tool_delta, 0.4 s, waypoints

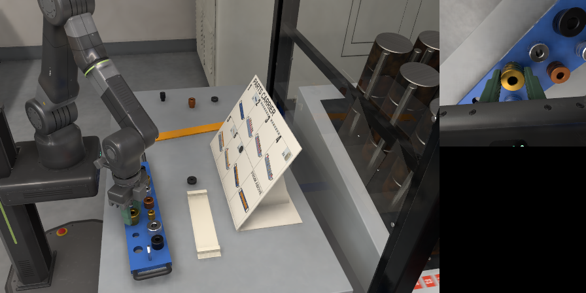R -218 776 768, 0 100 0, 41 0 91, 34. Base. Camera 824, 1 58 82, 100 -2 0

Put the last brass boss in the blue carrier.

R500500508500500500490
